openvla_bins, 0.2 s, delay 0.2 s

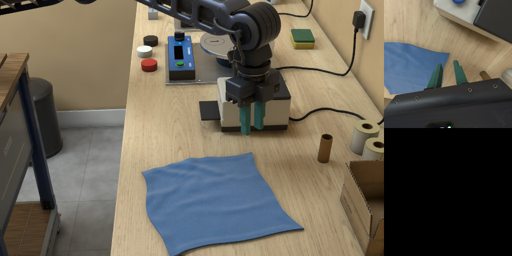R 130 -4 1070, 5 86 51, 80 -34 50, 27. Camera 1574, -1 -83 -56

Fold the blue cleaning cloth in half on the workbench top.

130 145 139 130 128 128 63
